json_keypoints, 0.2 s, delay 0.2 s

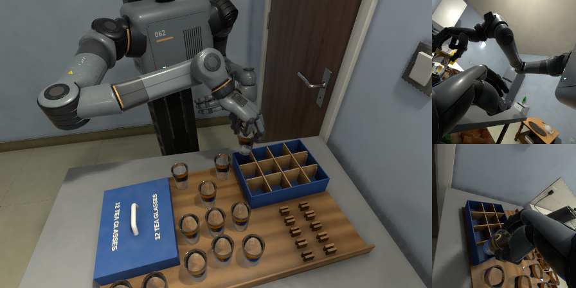R 501 0 172, 0 0 -100, 90 44 0, 41, tips 17 19 123, 26 77 124, 6 76 124, -13 42 57. L 245 -11 148, -42 -89 -15, -76 44 -47, 15, tips 17 -31 123, 25 -63 124, 6 -63 124, -14 -63 121. Camera 916 -343 627, -64 37 -68, 54 84 -5
{"right": {"points": [500.2, 0.4, 292.0, 473.1, -13.0, 171.9, 528.2, 13.9, 172.2], "thumb": [16.6, 18.6, 123.2], "index": [26.3, 77.2, 124.5], "middle": [5.6, 75.7, 124.2], "ring": [-13.5, 42.2, 57.0]}, "left": {"points": [295.7, 96.5, 166.6, 231.2, -2.8, 140.2, 258.2, -18.4, 156.8], "thumb": [16.6, -31.2, 123.4], "index": [24.9, -62.7, 124.4], "middle": [5.6, -63.1, 124.3], "ring": [-14.0, -63.4, 121.2]}}

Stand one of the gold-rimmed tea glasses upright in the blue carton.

{"right": {"points": [499.7, -3.3, 261.6, 480.6, -13.0, 141.2, 522.4, 7.5, 142.0], "thumb": [17.7, 32.9, 121.0], "index": [25.4, 68.3, 123.3], "middle": [5.6, 68.7, 123.2], "ring": [-13.3, 41.4, 57.6]}, "left": {"points": [295.6, 96.7, 166.6, 231.0, -2.5, 140.2, 258.3, -18.3, 156.9], "thumb": [16.5, -30.6, 123.4], "index": [24.8, -62.9, 124.4], "middle": [5.6, -63.2, 124.3], "ring": [-14.6, -63.3, 121.2]}}
